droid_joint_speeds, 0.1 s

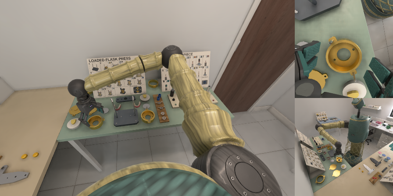R joints 96 32 77 111 92 79 -130, 660 -9 849, 0 0 -100, -47 88 0, 101. Torso joints 580. Base. Head -33 44. Camera 119 -46 1432, 60 -40 -70, -55 -83 0

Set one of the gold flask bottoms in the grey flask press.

[-0.04, -0.03, -0.03, -0.05, -0.04, -0.03, -0.01, 0.10, -0.001, 0.000, 0.000, 0.00, 0.00, 0.00]
